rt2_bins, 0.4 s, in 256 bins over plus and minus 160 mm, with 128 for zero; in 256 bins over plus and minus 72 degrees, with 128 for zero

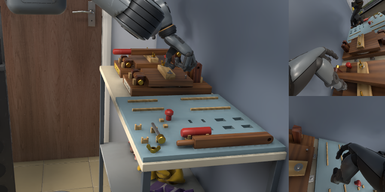R 517 -170 927, -5 11 -99, 72 -69 -11, 16, tips 17 23 108, 26 69 109, 6 43 75, -13 40 66. L 652 234 978, 8 -19 -98, -38 90 -21, 56, tips 17 3 124, 28 -95 125, 6 -44 75, -13 -41 66. Base. Camera -91 -1167 1246, 41 85 -34, 91 -41 6

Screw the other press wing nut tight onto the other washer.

0 95 52 114 134 120 148 212 128 128 128 128 128 128 128 128 128 128 128 128 128 128 128 128 128 128 107 128 128 128 128 128 128 128 128 128 128 128 128 128 128 128
